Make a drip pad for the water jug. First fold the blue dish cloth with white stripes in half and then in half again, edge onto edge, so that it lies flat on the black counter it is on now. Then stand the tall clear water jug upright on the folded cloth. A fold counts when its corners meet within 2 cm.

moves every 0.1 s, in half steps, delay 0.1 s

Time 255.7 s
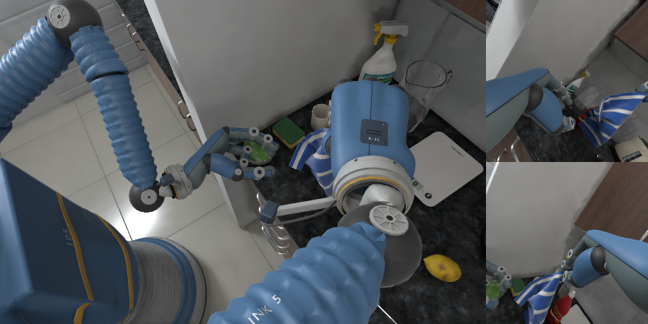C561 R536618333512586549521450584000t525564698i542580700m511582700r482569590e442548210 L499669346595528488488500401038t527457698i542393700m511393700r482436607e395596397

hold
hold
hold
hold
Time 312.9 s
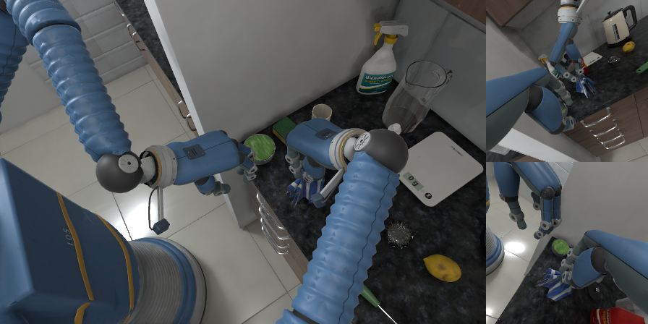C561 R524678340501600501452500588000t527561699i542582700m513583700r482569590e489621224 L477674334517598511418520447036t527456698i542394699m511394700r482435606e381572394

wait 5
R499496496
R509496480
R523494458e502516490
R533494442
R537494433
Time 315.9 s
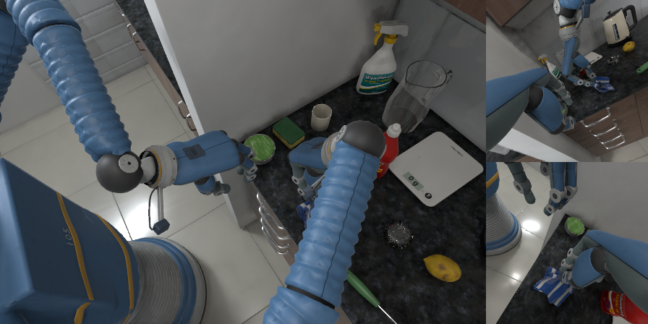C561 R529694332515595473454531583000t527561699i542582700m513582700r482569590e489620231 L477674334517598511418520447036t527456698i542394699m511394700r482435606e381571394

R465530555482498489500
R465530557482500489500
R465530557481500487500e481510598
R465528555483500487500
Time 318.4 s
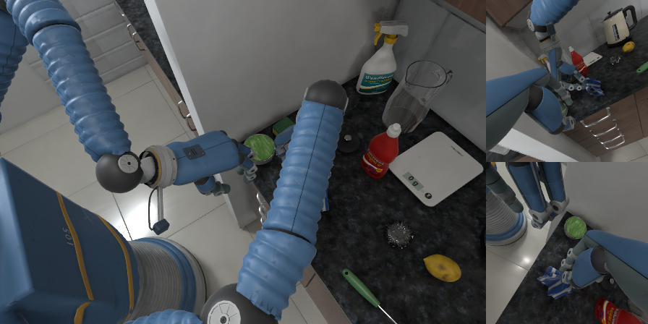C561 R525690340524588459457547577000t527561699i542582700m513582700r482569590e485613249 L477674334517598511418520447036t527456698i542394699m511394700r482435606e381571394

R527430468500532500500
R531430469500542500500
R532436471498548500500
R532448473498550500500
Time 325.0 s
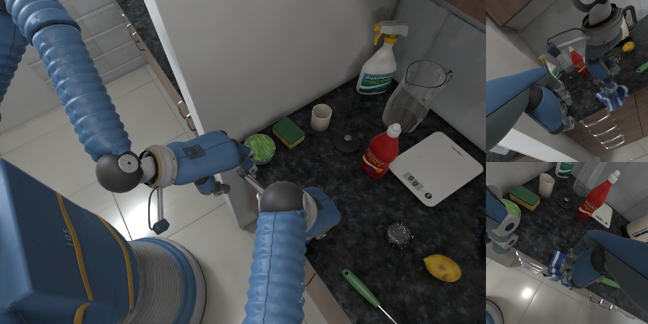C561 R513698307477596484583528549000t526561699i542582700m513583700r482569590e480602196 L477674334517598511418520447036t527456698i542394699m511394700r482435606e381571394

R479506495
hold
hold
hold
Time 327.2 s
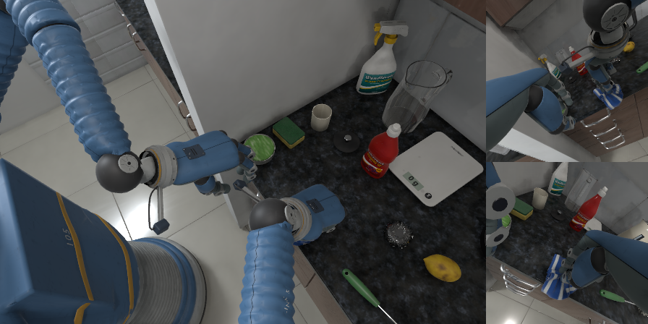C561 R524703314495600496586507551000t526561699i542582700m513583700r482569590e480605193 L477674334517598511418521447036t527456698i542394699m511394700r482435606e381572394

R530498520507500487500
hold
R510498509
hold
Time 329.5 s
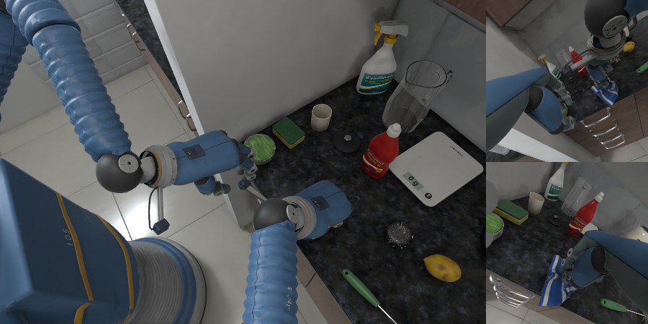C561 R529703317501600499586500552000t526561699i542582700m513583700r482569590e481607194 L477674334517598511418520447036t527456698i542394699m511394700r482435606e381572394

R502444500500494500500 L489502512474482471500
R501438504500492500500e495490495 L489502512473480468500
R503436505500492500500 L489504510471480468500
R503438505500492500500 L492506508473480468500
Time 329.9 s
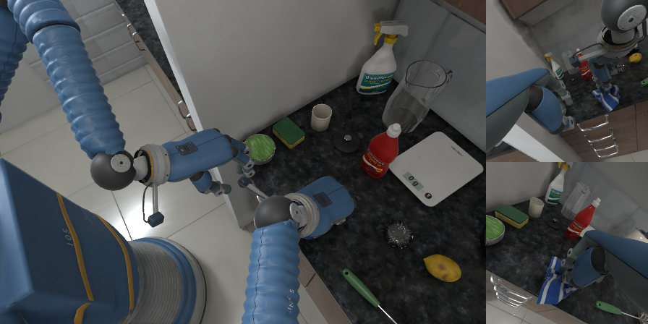C561 R529697317501600500584500554000t526561699i542582700m513583700r482569590e480605193 L476674335529596502425525438036t527456698i542394699m511394700r482435606e379573399

R505436503500490500500 L492506508473480468500
R506432508502488499500 L492504508473480468500
R508426508505480497500 L496502509473480468500e521548524
R509420513507472496500 L501500511473480466500
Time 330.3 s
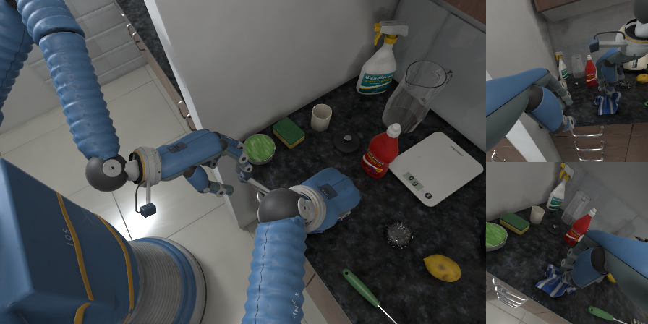C561 R530687318500600500581500559000t526561699i542582700m513583700r482569590e479602191 L476675336547588492437527427036t527456698i542394699m511394700r482435606e379577403

R511412515508466494500e496506483 L508502510473480468500
R510408517510462494500e499510487 L516500510471480468500
R512408519510462494500e502512492 L520498511471480468500
R512408519510462494500e504512499 L521496514471478468500
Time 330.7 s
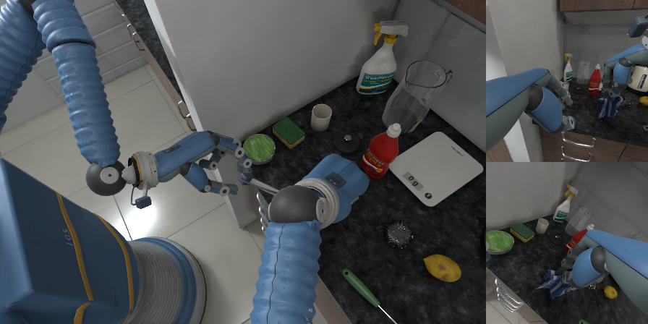C561 R532675320503600503570496571000t526561699i542582700m513583700r482569590e478601188 L479675337563576485451525417036t527456698i542394699m511394700r482435606e383585406

R511410521512462495500 L521496514473478466500
R511410521512462495500 L520496511473480466500
R511410521512462495500 L520496509473480466500
R512410519512462495500 L522494510473480466500
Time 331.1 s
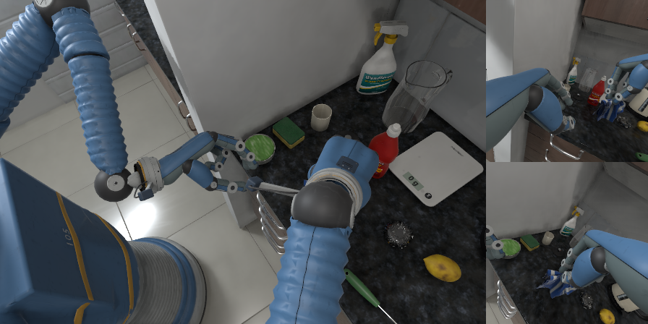C561 R535661324504599509552490585000t526561699i542582700m513583700r482569590e478602188 L483674339577561483465519408036t527456698i542394699m511394700r482435606e387593407

R511412521510462494500 L520496509471480466500
R514412520510462492500e519520538 L520498509471480466500
R514412520510462492500e521518547 L523498508471480466500
R512416519510464494500 L523498508473480466500
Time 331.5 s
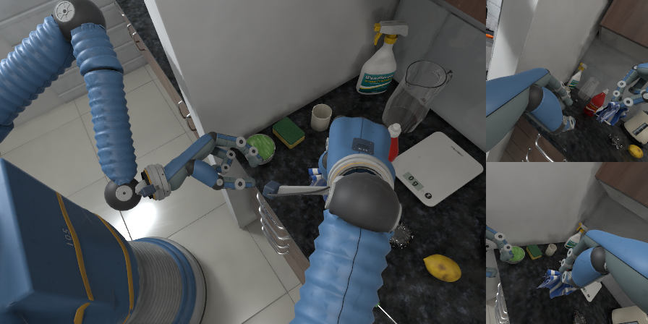C561 R537647327505599515533484593000t527561699i542582700m513583700r482569590e479603191 L488672340589543484478509403036t527456698i542394699m511394700r482435606e392603406

R507438514509474496500 L516498504481486477500
hold
R497486503502494499500
hold
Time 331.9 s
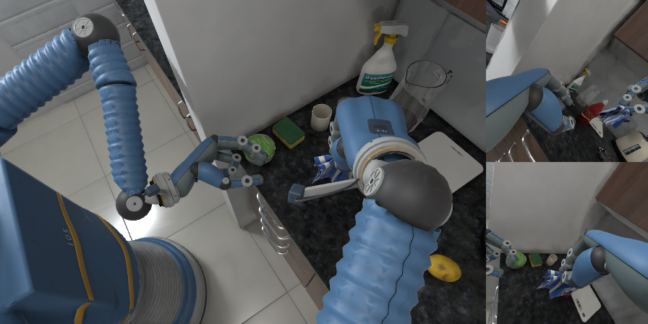C561 R539636330504598521516479596000t527561699i542582700m513583700r482569590e481604196 L492672341595528488487500401036t527456698i542394699m511394700r482435606e397611404

R496496501500500500500
hold
hold
hold
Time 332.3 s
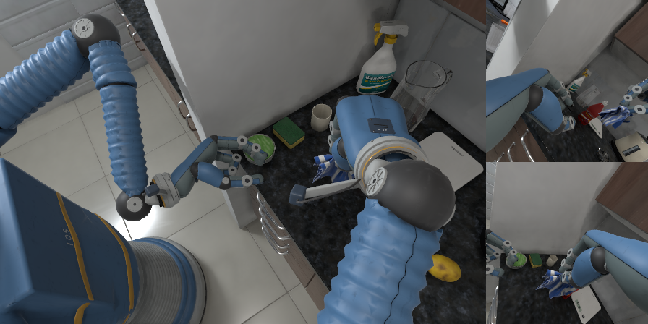C561 R539636330504598521515478596000t527561699i542582700m513583700r482569590e481605196 L491672341595528488487500401036t527456698i542394699m511394700r482435606e397611404

hold
hold
hold
R496496501
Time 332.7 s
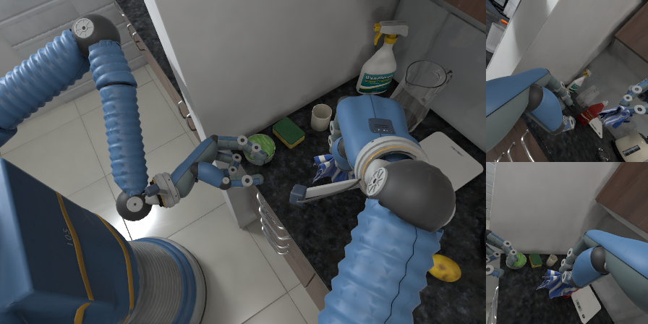C561 R539636330504598521516478596000t527561699i542582700m513583700r482569590e481605196 L491672341595528488487500401036t527456698i542394699m511394700r482435606e397611404

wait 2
L543498494500490490500t500495500i500508500m500505500
L588498485499480481500i500509500
L630498475499474473500i500505500m500505500
L641494472499472471500t500496500i500503500m500505500
L621488479500478477500t500496500
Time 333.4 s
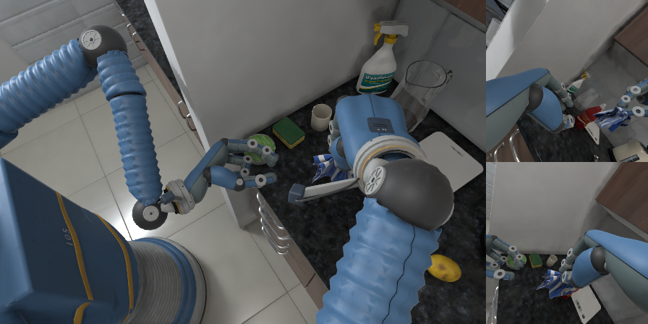C561 R539636330504598521516479596000t527561699i542582700m513583700r482569590e481605196 L503671340598521495495500400025t527451698i542402700m511399700r482435606e403616396

L592478488500486485500m500503500
L562470499t500494498i499504499m500503498r500500499
L546466505t499499500i500501500m500501500r500500501
L534468504t500495499i499502499m500503499r500500499
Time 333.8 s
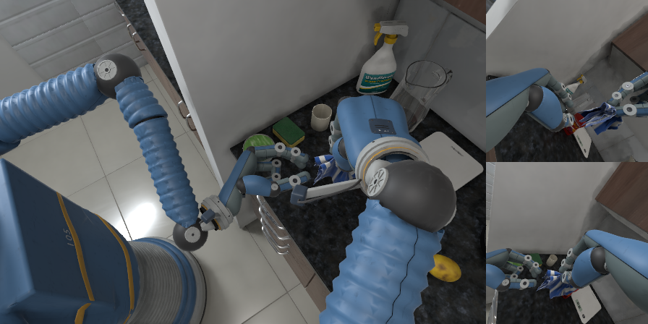C561 R539636330504598521516478596000t527561699i542582700m513583700r482569590e481604196 L520669338599511506506500400017t527447698i542404700m511404699r482435606e409622382

L526468502t501491498i499504499m500505499r500500495
L518470501t500501500i500499500m500499500r500501500
L514470501t499504501r500500502
L512470503t499507502
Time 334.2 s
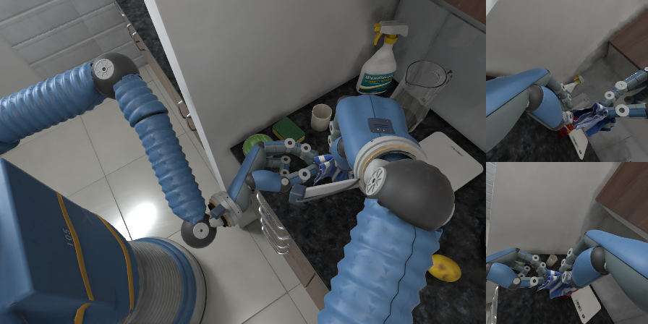C561 R539636330504598521516478596000t527561699i542582700m513583700r482569590e481604196 L526665338599511505505500400007t528440696i541407699m511407698r482435603e409620381

L511470505
L508476502
hold
hold
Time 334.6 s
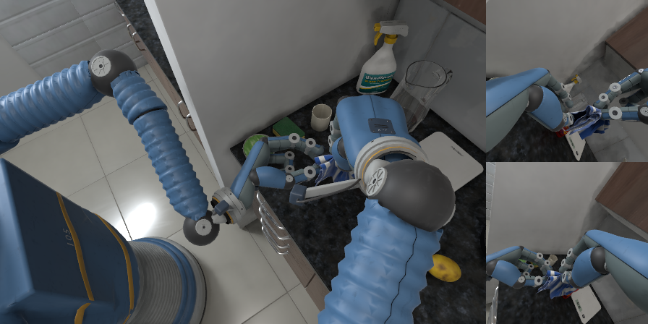C561 R539636330504598521516478596000t527561699i542582700m513583700r482569590e481604196 L528661339599511505505500400017t526447698i542404699m511404699r482435607e409618381

hold
hold
hold
hold
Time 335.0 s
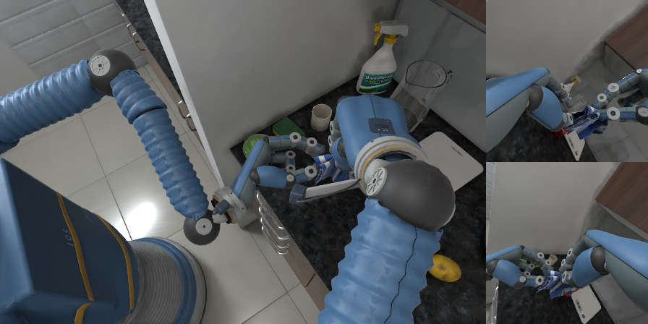C561 R539636330504598521516478596000t527561699i542582700m513583700r482569590e481604196 L528660339599511505505500400017t526447698i542404699m511404699r482435607e409618381

L500498502t500497500i500501500m500502500
L503498503t500494500i500503500m500504500
Lm500504500
Lt500495500i500504500m500504500
Lt500496500i500504500m500504500
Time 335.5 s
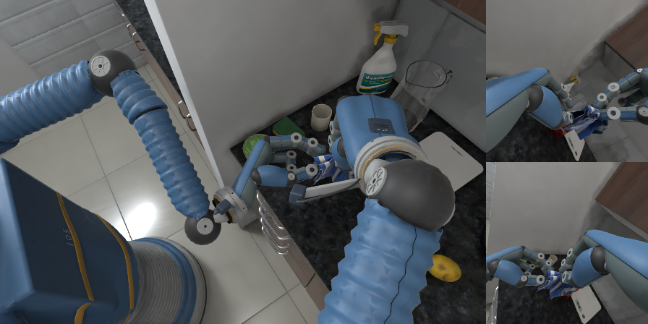C561 R539636330504598521516478596000t527561699i542582700m513583700r482569590e481604196 L529660339599511505505500400009t527442698i542406699m511407699r482435607e409618380

Lt500496500m500504500
Lt500496500i500504500m500504500
Lt500496500i500504500m500505500
Lt500496500i500504500
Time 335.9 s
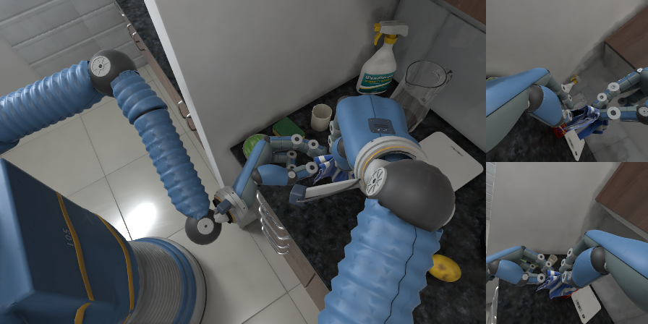C561 R539636330504598521516478596000t527561699i542582700m513583700r482569590e481604196 L529660339599511505505500400000t527437698i542411699m511412699r482435607e409618380

Lt499496500i500504500m500505500
Lt499495500i500504500m500505500
Li500505500m500506499
Lt500497499i500506500m500505499
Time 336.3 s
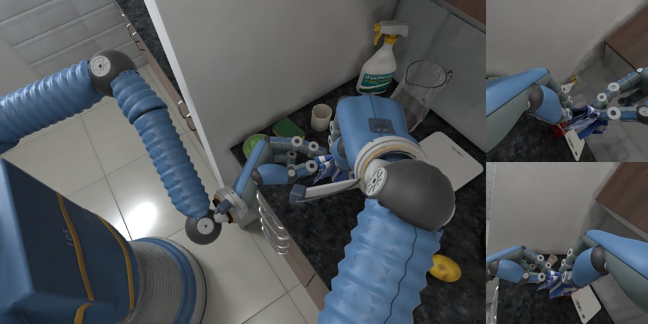C561 R539636330504598521516478596000t527561699i542582700m513583700r482569590e481604196 L529660339599511505505500400000t527436699i542415700m511415701r482435607e409618380

Lt501484495i498507498m499508496r500500498
Lt502471490i496512495m499514493r500500495
Lt504460484i495516492m498518490
Lr500500495
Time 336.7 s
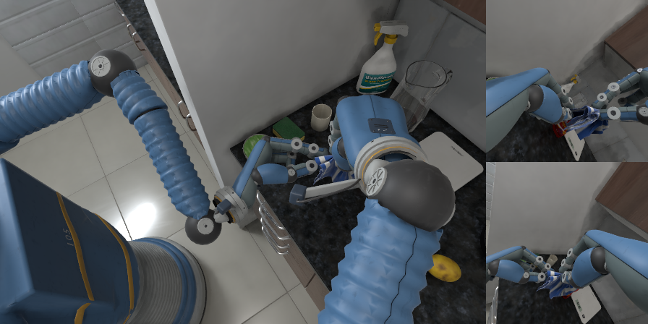C561 R539636330504598521516478596000t527561699i542582700m513583700r482569590e481604196 L529660339599511505505500400000t527435699i542416701m511417701r482435605e409618380

Lr500500495
hold
Lr500499496
Lr500499496
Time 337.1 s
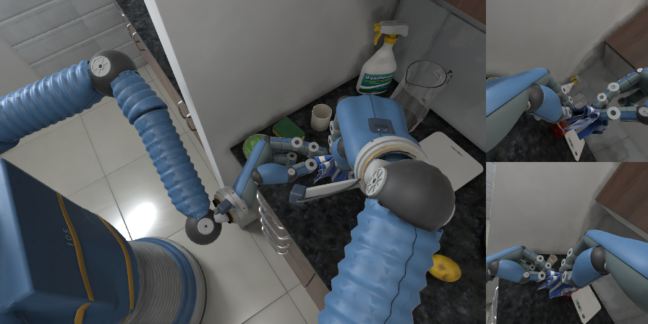C561 R539636330504598521516478596000t527561699i542582700m513583700r482569590e481604196 L529660339599511505505500400000t527432699i543414701m510418700r482435598e409618380

Lr500499496
Lr500499496
Lr500499496
R496494501 L498494501r500498497
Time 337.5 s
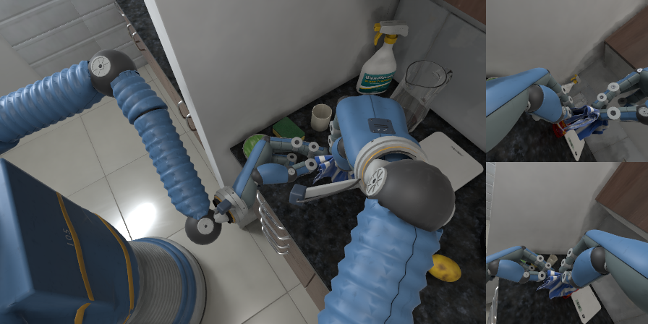C561 R539636330504598521516478596000t527561699i542582700m513583700r482569590e481604196 L529660339599511505505500400000t528432699i543414701m510418700r482434593e409618380

R498482500 L498476501
R499466498 L498454501r499498499
R499452496 L498434501e495482505
R497444495 L496426501e492474506
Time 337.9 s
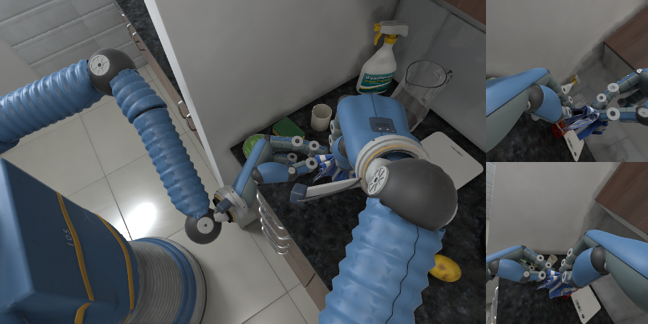C561 R540635330504598521516478596000t527561699i542582700m513583700r482569590e481604197 L529658339599511505505500400000t528432699i543414701m510418700r481432590e409616381

R497444495 L496422501
R499446496 L498424501
R499460498 L498442501
R498474500
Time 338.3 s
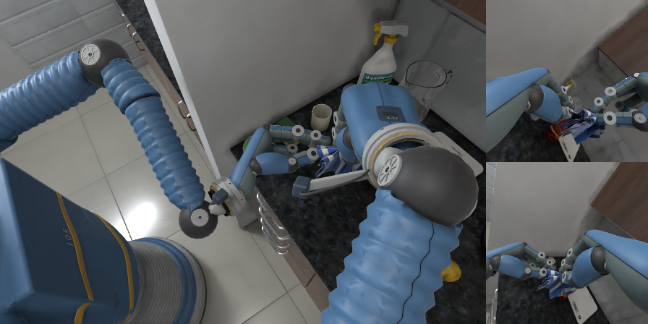C561 R540627329504598521515478596000t527561699i542582700m513583700r482569590e480600198 L529647339599511505505500400000t528432699i543414701m510418700r481431590e407611382

hold
hold
L498494501
hold
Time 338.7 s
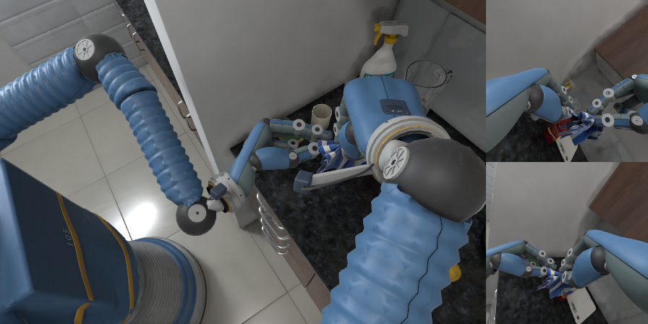C561 R540624329504598521515479596000t527561699i542582700m513583700r482569590e480599199 L529643339599511505505500400000t528432699i543414701m510418700r481431590e406608382

hold
hold
R494494500
hold
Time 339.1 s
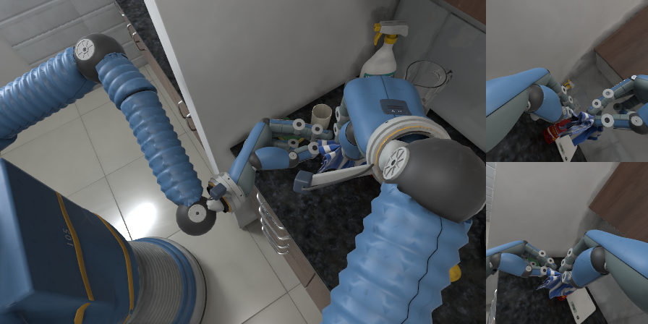C561 R540624329504598521516478596000t527561699i542582700m513583700r482569590e480599199 L529643339599511505505500400000t528432699i543414701m510419700r481431590e406608382

hold
hold
L496496501
hold
hold
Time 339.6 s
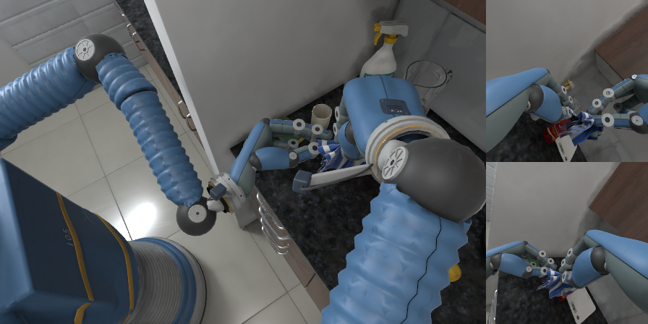C561 R540624329504598521516478596000t527561699i542582700m513583700r482569590e480599199 L529643339599511505505500400000t528432699i543414701m510419700r481431590e406608382

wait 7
R498492500t503531488i496489495m497488493r500500502 L496492501
R499486498t501510495i499506500m498503497r500498508 L496488499
R499482496t500488499i500520501m499518500r500500511 L496484499
R500480492t500480500i500521500m500518499r500497513 L498482500
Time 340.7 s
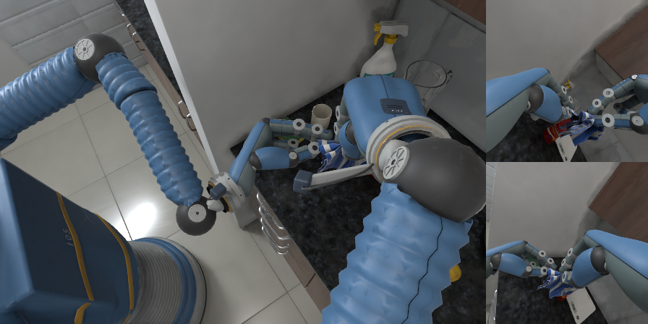C561 R540623329504598521516478596000t526562698i542584700m511584700r482568592e480599199 L529642339599511505505500400000t528432699i543414701m510419700r481431590e406608382

R505478479t500475501i500519500m500521501r500497510 L498482500
R512476462t500488500i500509499m500511500e503508503 L498482501
R522472436t500497500i500503500m500505501e500510490 L496480501
R530472415500502500500t500502500e500516477 L496478499502502500500
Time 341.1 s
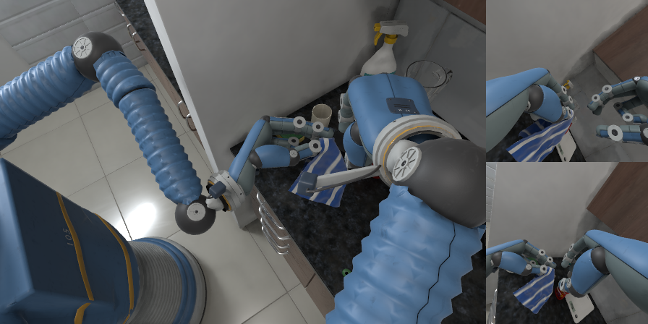C561 R541620326504598521516478596040t527541698i542607700m511607699r482564606e479598198 L530640339599511505505500400000t528432699i543414701m510419700r481431590e406607382

R531482411504508507500i500499500m500499500 L496472499511506507500
R524494420511516515500 L496466499521512514500
R517510434515524522500 L498460500530516520500
R510518445520530526500 L498456500535520525500
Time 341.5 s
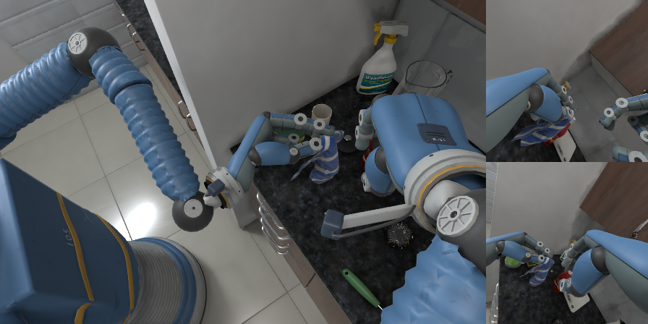C561 R546617313502597524519476595038t527543698i542607700m511607700r482564607e478600191 L530637339599513503502505400000t528432699i543414701m510419700r481431590e404603383

R506522450522532528500 L499452498537522526500
R507526448524534529500 L497454497536522528500
R504528450524534529500 L497460497536522528500
R504530450524534529500 L498466500536522528500
